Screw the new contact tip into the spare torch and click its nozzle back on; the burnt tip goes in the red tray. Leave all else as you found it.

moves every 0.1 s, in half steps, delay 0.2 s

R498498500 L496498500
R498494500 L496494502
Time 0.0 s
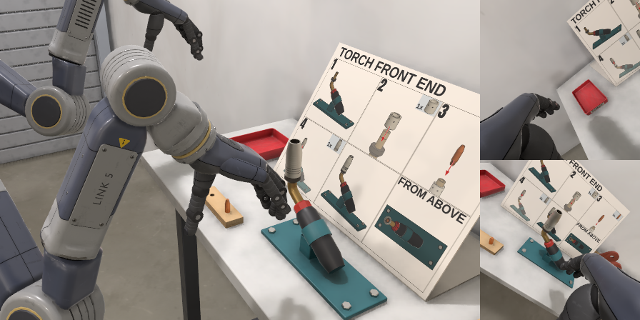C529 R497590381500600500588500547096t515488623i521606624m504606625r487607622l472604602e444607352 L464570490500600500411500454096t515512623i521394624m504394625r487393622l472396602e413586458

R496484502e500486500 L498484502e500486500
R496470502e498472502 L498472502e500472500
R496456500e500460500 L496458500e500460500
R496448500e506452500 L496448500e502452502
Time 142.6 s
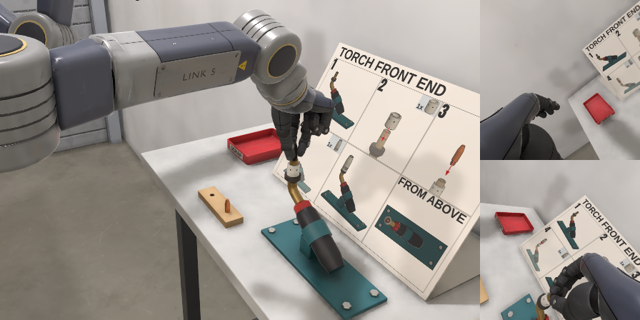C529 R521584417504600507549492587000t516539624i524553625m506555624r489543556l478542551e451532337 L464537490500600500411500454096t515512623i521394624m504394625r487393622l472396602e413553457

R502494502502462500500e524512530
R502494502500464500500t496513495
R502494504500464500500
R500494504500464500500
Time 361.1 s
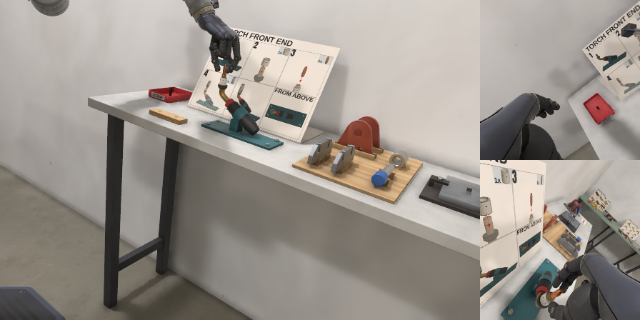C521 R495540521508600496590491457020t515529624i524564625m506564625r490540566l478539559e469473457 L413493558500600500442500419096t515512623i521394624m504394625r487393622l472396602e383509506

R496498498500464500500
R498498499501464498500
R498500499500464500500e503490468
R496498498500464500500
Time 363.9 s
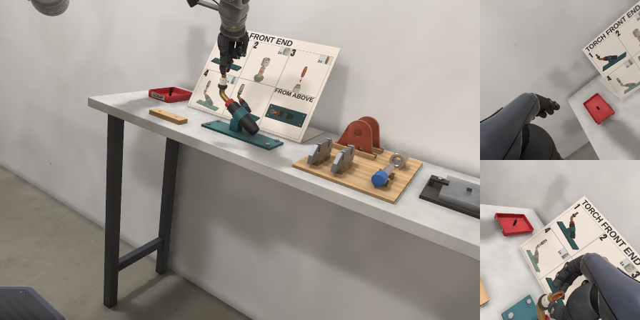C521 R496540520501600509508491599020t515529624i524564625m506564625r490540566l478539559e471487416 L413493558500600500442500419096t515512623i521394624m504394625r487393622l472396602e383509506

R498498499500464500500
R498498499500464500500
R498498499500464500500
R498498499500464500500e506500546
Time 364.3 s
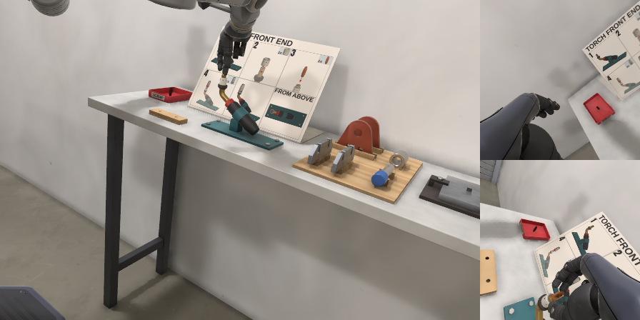C521 R496540520498600508480491598020t515529624i524564625m506564625r490540566l478539559e472493422 L413493558500600500442500419096t515512623i521394624m504394625r487393622l472396602e383509506

R498498499500464500500
R498498499499464497500
R497500501499464497500
R497498501500468500500
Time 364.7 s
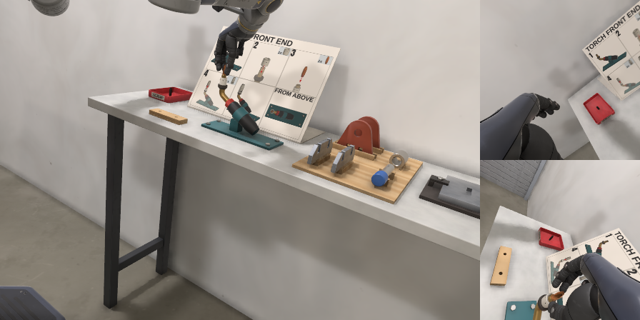C521 R496540520495600508451491587020t515529624i524564625m506564625r490540566l478539559e473493430 L413493558500600500442500419096t515512623i521394624m504394625r487393622l472396602e383509506

R497496501500474500500
R496496500500484500500
R496498500
hold
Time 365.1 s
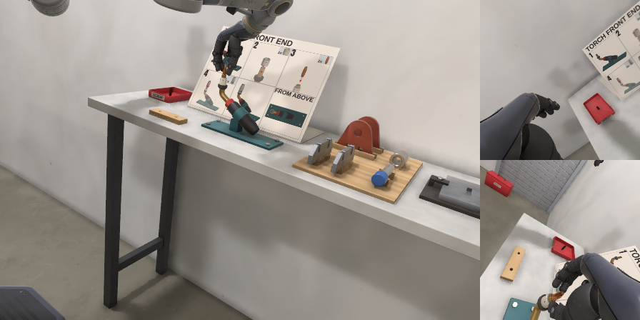C521 R496540520494600507432491572020t515529624i524564625m506564625r490540566l478539559e472493440 L413493558500600500442500419096t515512623i521394624m504394625r487393622l472396602e383509506

hold
hold
R496498498t500504500i500496500m500496500
hold
R498498499t500504500m500495500
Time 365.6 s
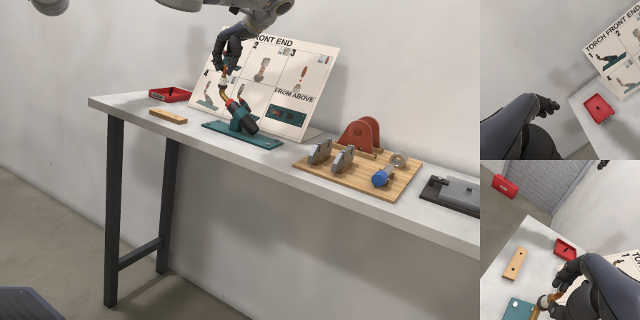C521 R496540520494600506430491571020t515529624i524564625m506564625r490540566l478539559e472493441 L412493558500600500442500419096t515512623i521394624m504394625r487393622l472396602e383509506

Rt500504500i500496500m500495500
R496498498m500495500
Rt500503500i500496500m500495500
Rt500504500i500496500m500495500
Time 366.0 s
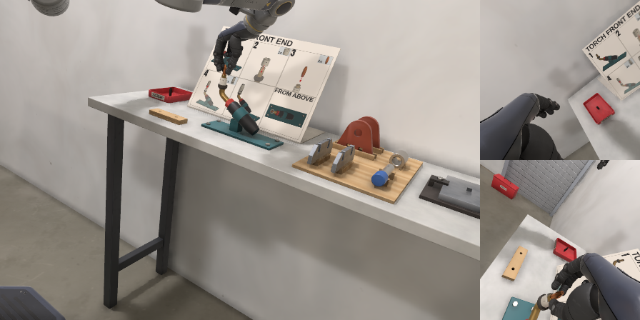C521 R497540520494600506430491571011t515534624i524560625m506559625r490540566l478539559e472493442 L413493558500600500442500419096t515512623i521394624m504394625r487393622l472396602e383509506

Ri500496500m500500499
R496498498498508499500t500499500i500496500m500501499
R496500498498516499500i500495500e501496480
R496500498500526500500t500504499i500499500m500497500
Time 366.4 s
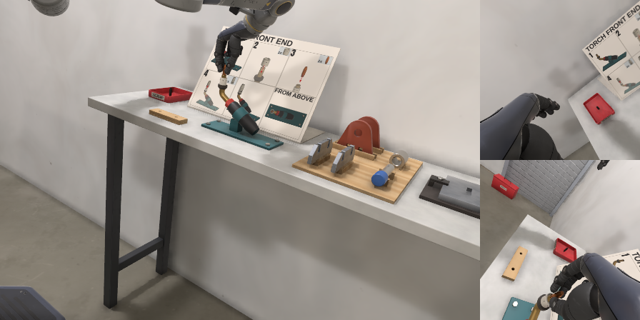C521 R497540520494600506430491571004t515536624i524556625m506555626r490540566l478539559e472493441 L412493558500600500442500419096t515512623i521394624m504394625r487393622l472396602e383509506

R496498498500532500500t501510498i499498499m500495499r500500498l501500499
R496498498501536498500r500500497l501501497
R495496497501536498500t501509497i499497498m499495497
R494496499502536501500t501509497i499496498m499494497r500500497l501500497e498496461
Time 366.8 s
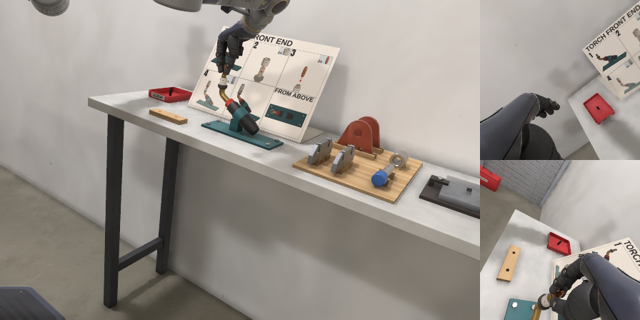C521 R497540520495600506444492582002t515538624i524553625m507556626r490540566l478539559e473493434 L412493558500600500442500419096t515512623i521394624m504394625r487393622l472396602e383509506

R494498499502536501500m499493497r500500497l500500498
R494496499503536499500t501510496l500500498
R496496500500536500500t501511496i499496498m500493497r500500497l500500498
R497496501500536500500l500501498
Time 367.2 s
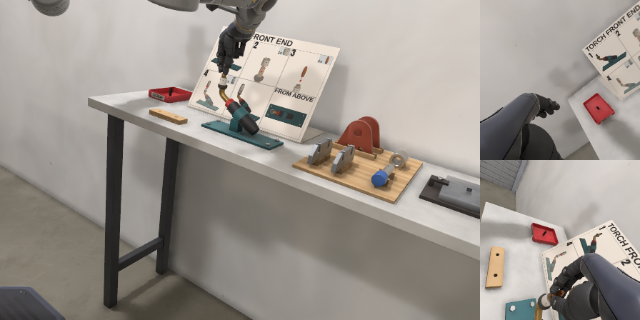C521 R496540519497600508468492595000t515539624i524553625m506556625r490540562l479540556e472493424 L413493558500600500442500419096t515512623i521394624m504394625r487393622l472396602e383509506

R497498501500536500500r500501497l500501498e496478478
R496496500500536500500t501512496i499496499m499492496l500501498
R496496500501536498500
R496496500501538498500t502512496r499501498l500501498
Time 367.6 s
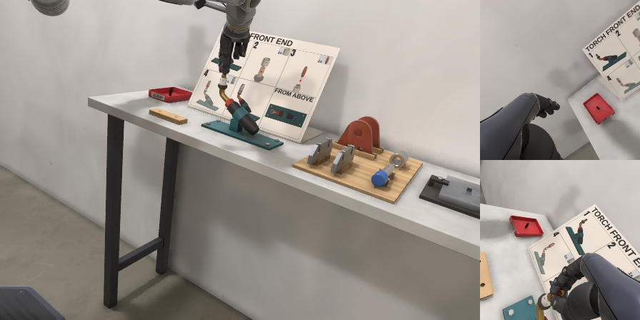C521 R496540520499600509495491600000t515539624i524552624m506556625r490540559l479541553e471490418 L412493558500600500442500419096t515512623i521394624m504394625r487393622l472396602e383509506

R496496500500538500500t502513495m500494497e499454497
R496496500500536500500m500493497
R496496500500536500500r500502499e498446512
R497496501500536500500
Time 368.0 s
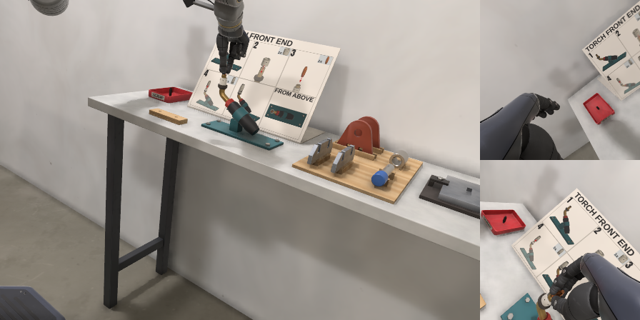C521 R496540519502600508523491597000t514540624i524552624m505555625r490542556l478542551e471481415 L413493558500600500442500419096t515512623i521394624m504394625r487393622l472396602e382509506

R496496500500536500500
R496496500500538500500e501482519
R497496501500538500500e505504516
R497496501500538500500
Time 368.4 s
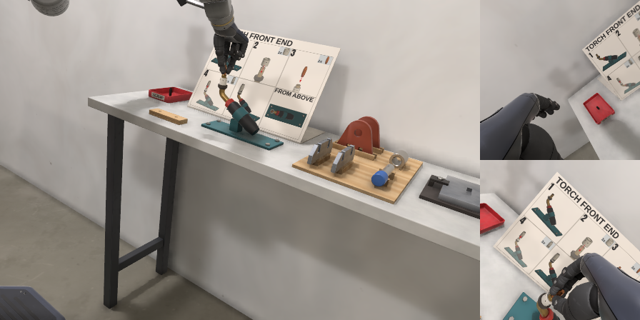C521 R496540520505600507548491587000t513540623i523551624m506555626r490543556l478542551e470470418 L412493558500600500442500419096t515512623i521394624m504394625r487393622l472396602e383509506

R497496501500538500500
R500496500500536500500
R500496500501536498500
R498496499501538498500e503494538
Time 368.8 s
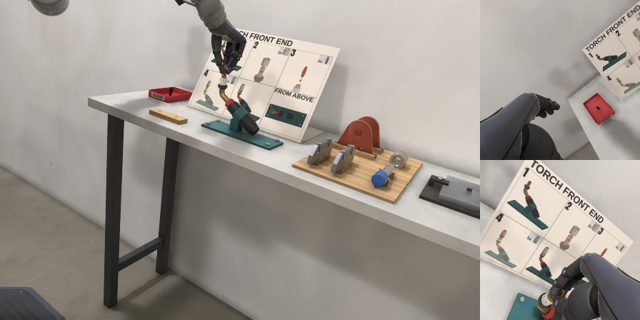C521 R496540520506600506570492570000t512541623i523550624m506556626r490543556l478542551e471471422 L412493558500600500442500419096t515512623i521394624m504394625r487393622l472396602e383509506

R498496499500538500500
R500496500500538500500
R500496500500538500500
R498496499500536500500
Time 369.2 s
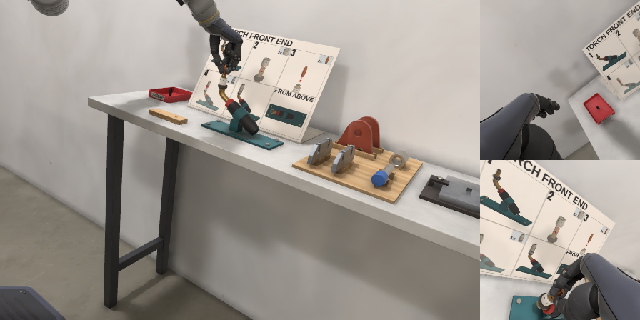C521 R495540520508600505587491549000t511541623i523549624m506555626r490543556l478542551e472470428 L412493558500600500442500419096t515512623i521394624m504394625r487393622l472396602e383509506

R500496500500536500500
R500496500498538499500e498500546
R500496500498538499500
R500496500500538500500
